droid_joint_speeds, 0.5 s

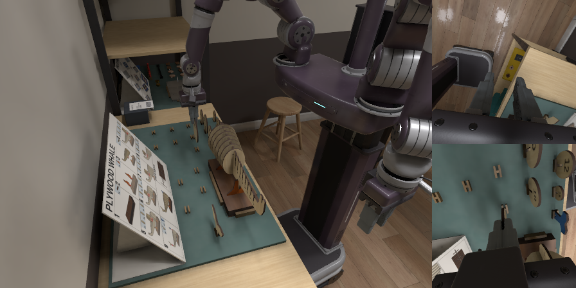R joints 15 37 31 93 -1 19 86, 424 -286 151, -1 0 -100, -98 17 1, 4. L joints 43 14 36 110 2 20 -135, 287 399 229, 1 -1 -100, 100 0 1, 32. Torso joints 863. Base. Camera 743 583 708, -35 -73 -59, -90 44 -1

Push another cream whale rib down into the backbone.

[-0.18, -0.27, -0.05, 0.18, 0.03, 0.13, -0.31, 1.00, 0.00, 0.00, 0.00, 0.00, 0.00, 0.00, 0.00, 0.66, 0.000, 0.000, 0.000, 0.000]
